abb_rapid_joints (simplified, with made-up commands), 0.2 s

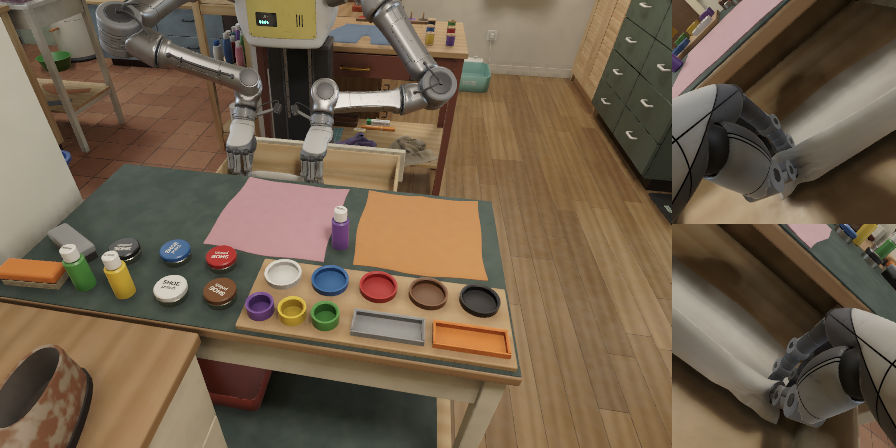R joints 76 31 -95 111 -150 82 -72, 516 -23 719, 7 -3 -100, 100 1 7, 0, tips 18 49 132, 27 61 135, 6 59 134, -11 56 132. L joints 26 46 -64 126 2 -80 75, 521 166 718, 7 3 -100, -100 6 -7, 0, tips 19 -50 132, 26 -63 136, 6 -61 135, -11 -57 131. Torso joints 649. Base. Camera 1505 383 1376, -77 -12 -63, -15 99 0
T_ROB_R: MoveAbsJ [75.6,30.9,-95.2,111.4,-149.5,82.0,-71.9], v10, fine, tool0;
T_ROB_R: g_MoveTo 0.0;
T_ROB_R: Set_thumb [18.4,48.7,132.1];
T_ROB_R: Set_index [26.5,61.5,135.2];
T_ROB_R: Set_middle [5.6,59.4,134.4];
T_ROB_R: Set_ring [-11.1,55.9,131.7];
T_ROB_L: MoveAbsJ [25.9,46.2,-64.0,125.8,1.8,-80.5,75.0], v10, fine, tool0;
T_ROB_L: g_MoveTo 0.0;
T_ROB_L: Set_thumb [18.7,-50.2,131.7];
T_ROB_L: Set_index [25.7,-62.5,135.5];
T_ROB_L: Set_middle [5.9,-60.6,135.1];
T_ROB_L: Set_ring [-11.3,-56.6,131.2];
Set_torso [649.4];
Set_base [0.0,0.0,0.0];

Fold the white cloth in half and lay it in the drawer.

T_ROB_R: Set_thumb [16.9,42.2,133.1];
T_ROB_R: Set_index [24.5,60.6,134.7];
T_ROB_R: Set_middle [6.7,61.9,134.9];
T_ROB_R: Set_ring [-11.1,62.6,131.7];
T_ROB_L: Set_thumb [16.7,-41.6,133.7];
T_ROB_L: Set_index [24.7,-60.6,135.0];
T_ROB_L: Set_middle [6.4,-61.6,134.7];
T_ROB_L: Set_ring [-11.3,-62.7,131.2];
Set_base [0.1,0.1,0.0];
